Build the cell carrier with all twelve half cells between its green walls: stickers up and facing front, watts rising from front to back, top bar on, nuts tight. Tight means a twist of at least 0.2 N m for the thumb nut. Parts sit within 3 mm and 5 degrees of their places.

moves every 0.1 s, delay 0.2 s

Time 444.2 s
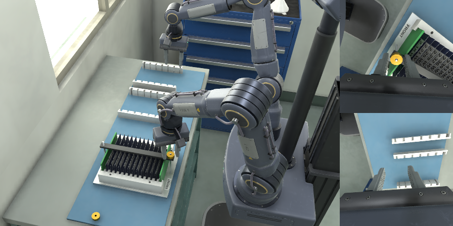C543 R505724566500600500403500524050e577638549 L501738450500600500403500475035e543634401

L501500499500500500466
hold
hold
hold
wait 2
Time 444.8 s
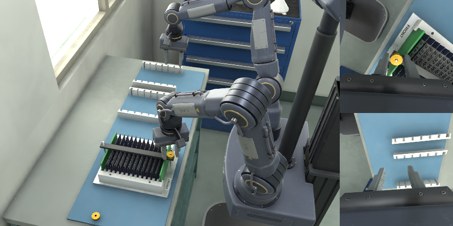C543 R505724566500600500403500524050e577638549 L501738450500600500403500475026e542634401

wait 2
L501499499500523500500
L501499499500546500500
L501499499500554500500e494504493
L501499500500555500500
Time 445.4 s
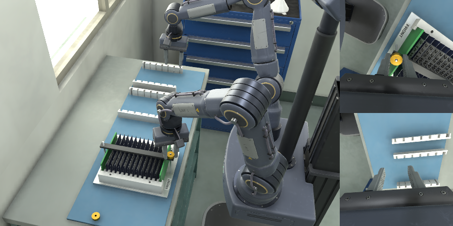C543 R505724566500600500403500524050e577638549 L501738450500600500400500498026e542634401

L501499500500555500500
L501499500500555500500
L501499499500555500500
L501499499500554500500
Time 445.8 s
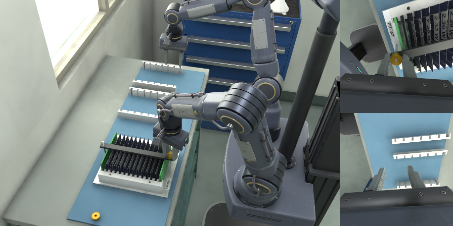C543 R505724566500600500403500524050e577638549 L501738450500600500431500572026e540636398

L501499499500555500500
L501499499500555500500
L501499499500555500500
L501499499500554500500e493505493
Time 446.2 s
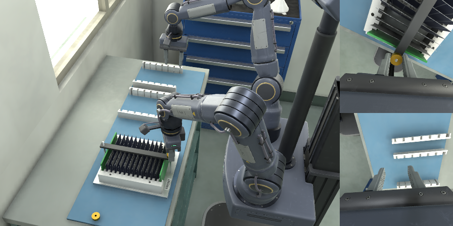C543 R505724566500600500403500524050e577638549 L501738450500600500506500600026e538637396

L501499499500556500500
L501499499500555500500
L501499499500554500500
L501499499500555500500
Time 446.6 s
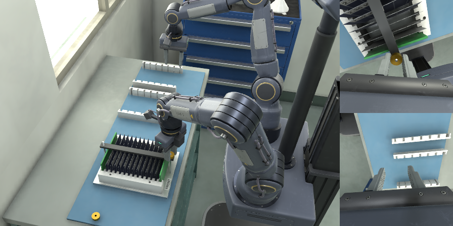C543 R505724566500600500403500524050e577638549 L501738450500600500577500563026e536639393

L501499499500554500500
L501499499500554500500
L501499499500555500500e491508492
L501499499500554500500
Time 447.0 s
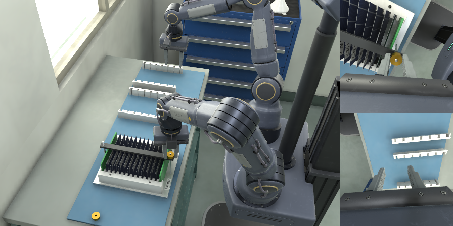C543 R505724566500600500403500524050e577638549 L501738450500600500599500487026e534640390

L501499499500554500500
L501499499500555500500
L501499499500555500500
L501499499500555500500
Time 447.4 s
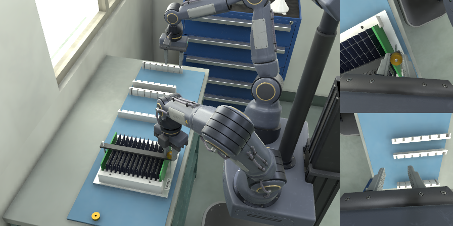C543 R505724566500600500403500524050e577638549 L501738450500600500558500418026e530644387

L501499499500555500500e488512490
L501499499500555500500
L501499499500555500500
L501499499500552500510
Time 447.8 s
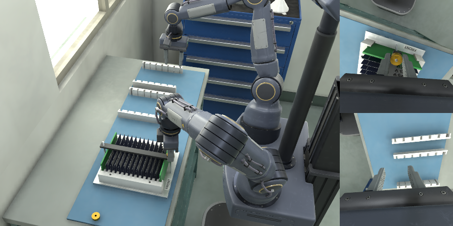C543 R505724566500600500403500524050e577638549 L501738450500600500480500402026e526648383

L501499500500532500509
L501499500500512500500
hold
hold
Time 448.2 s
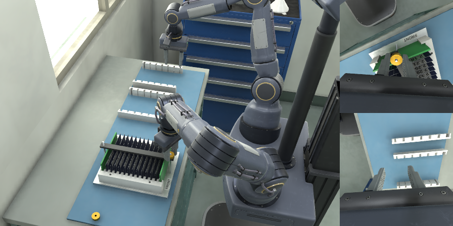C543 R505724566500600500403500524050e577638549 L501738450500600500428500430026e523651381

L501499499
hold
hold
L501499500
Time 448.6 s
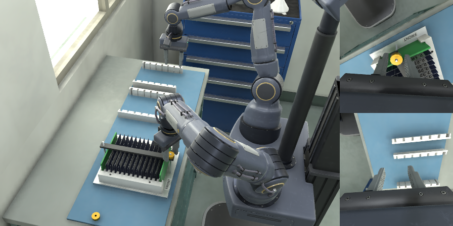C543 R505724566500600500403500524050e577638549 L501738450500600500428500431035e523651380

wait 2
L501491500
L500482499500498500500
L498477497500492500500
L495477495500483500510
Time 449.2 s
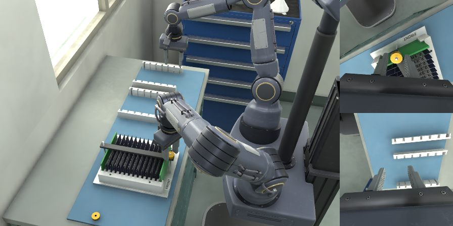C543 R505724566500600500403500524050e577638549 L501734450500600500429500430035e525650380

L489483491500467500500
L483491487500453500500
L481496485500447500500e507495503
L481498485500446500500e505497502
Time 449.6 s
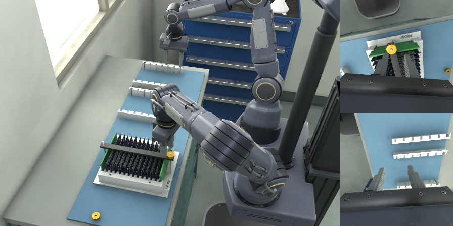C543 R505724566500600500403500524050e577638549 L496727447500600500468500405043e532645381

L481500484500445501500e503497504
L480500484499444501500
L480499484499444500500
L481499485500445500500
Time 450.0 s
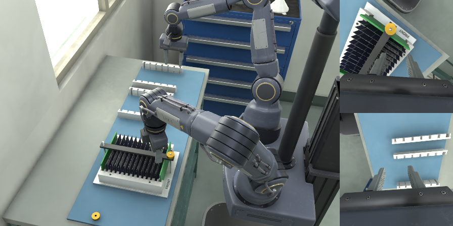C543 R505724566500600500403500524050e577638549 L486727440500600500549500413045e534644382

L481499485500445501500
L481499485500445501500
L481499485500445500500
L480500484500444500500
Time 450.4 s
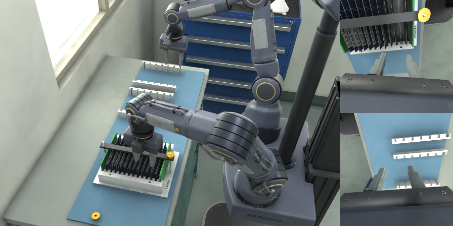C543 R505724566500600500403500524050e577638549 L478727434500600500597500477045e533643385

L481500485500446500500
L481500485500445500500e492504503
L481499485500444500500e491504503
L481499484500445500500e492503504
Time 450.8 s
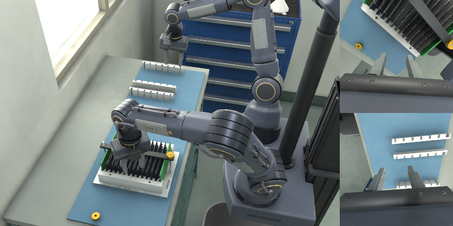C543 R505724566500600500403500524050e577638549 L468727427500600500582500557045e531644386

L480499485500444501500e491503506
L481500485499444501500e490504506
L481499485500445500500
L481499485500444500500
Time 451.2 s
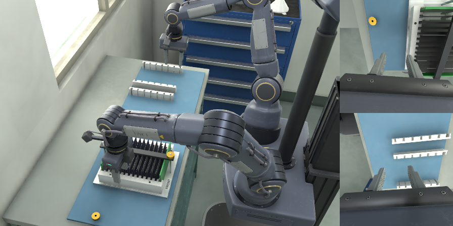C543 R505724566500600500403500524050e577638549 L460727421500600500513500599045e527645389

L480500484500444500500
L481501485500445501500
L481505485500445501500
L481510485500444500500
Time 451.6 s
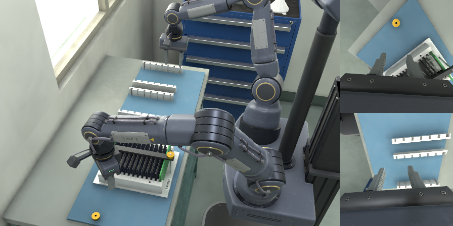C543 R505724566500600500403500524050e577638549 L451727415500600500435500576045e523647392

L481522485500446500500
L482534486500450501500
L487545490500462501500e478519503
L493547494500478501500e481519500
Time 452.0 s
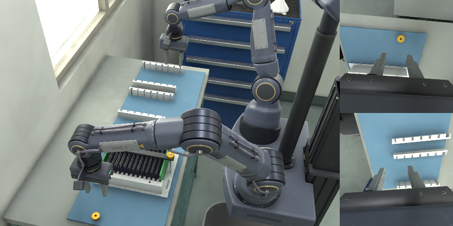C543 R505724566500600500403500524050e577638549 L442737408500600500400500505045e515652396

L498538497500490500500
L500523499500497500500
L501511499
hold
